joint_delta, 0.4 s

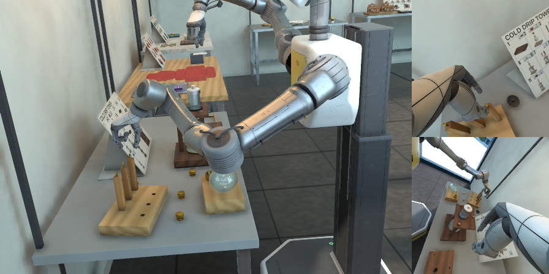R joints 90 111 -65 103 140 -83 -42, 462 -478 464, 0 0 -100, 45 89 0, 18, tips 15 27 134, 17 75 135, 7 47 80, -11 44 71. L joints 58 35 -47 100 40 -79 60, 737 74 213, 2 -17 -99, -99 11 -4, 20, tips 14 -25 134, 16 -77 135, 7 -47 80, -11 -44 71. Torso joints 656. Base. Camera 456 1425 727, 1 -94 -35, -100 2 -7

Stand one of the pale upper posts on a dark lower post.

Rt500500501i500500500m500500500r500499499 L472495491493473528499499t500500500i500500500m500500500r500500500 B500500500
